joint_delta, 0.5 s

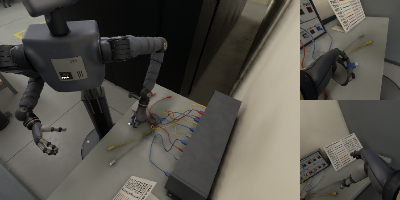R joints -43 8 9 138 74 -43 -2, 315 -115 242, 22 86 -46, 97 -14 20, 96, tips 15 -12 123, 21 106 124, 4 106 125, -13 107 122, -28 104 102. L joints -62 50 -7 118 -16 -2 81, 178 248 39, 0 -50 -87, -100 -1 0, 5, tips 19 -33 107, 19 -60 109, 7 -45 63, -10 -43 56, -22 -42 51. Torso joints 881. Base. Camera 749 209 979, -62 16 -77, 22 98 3

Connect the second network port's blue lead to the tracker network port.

R500500500500500500500500t500500500i500500500m500500500r500500500l500500500 L480263563604430309579495t502477484i505524482m500501500r500500500l501501501
